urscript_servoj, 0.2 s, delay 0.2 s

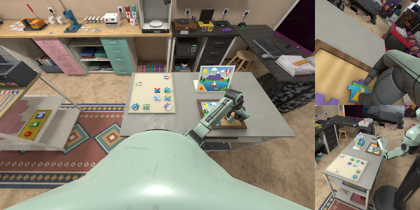R joints 48 31 84 -30 -91 47, 448 -561 51, 0 0 -100, -21 -98 0, 14, tips 19 33 148, 20 80 150, 8 52 90, -14 48 80. Torso joints 586. Base. Head 0 57. Camera 99 -19 754, 54 1 -84, 0 -100 -1
servoj([0.8453, 0.5419, 1.4713, -0.5182, -1.5839, 0.8172])
rq_move(224)
set_thumb([0.019, 0.033, 0.148])
set_index([0.020, 0.080, 0.150])
set_middle([0.008, 0.052, 0.090])
set_ring([-0.014, 0.048, 0.080])
set_torso([0.586])
set_base([0.000, 0.000, 0.0000])
set_head([0.0000, 0.9999])

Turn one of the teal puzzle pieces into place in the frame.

servoj([0.8452, 0.5346, 1.4588, -0.5183, -1.5656, 0.8264])
rq_move(225)
set_index([0.021, 0.080, 0.150])
set_middle([0.008, 0.052, 0.089])
set_ring([-0.014, 0.048, 0.079])
set_base([0.000, 0.000, 0.0001])
